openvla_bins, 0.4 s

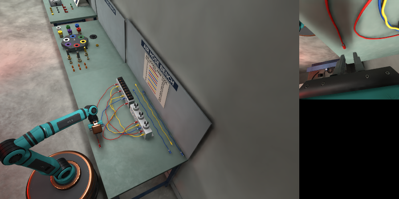R -404 297 1490, 24 94 23, 89 -30 34, 25. Base. Camera 1450, 9 -63 -77

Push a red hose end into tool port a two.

127 148 125 128 130 129 58 128 128 128
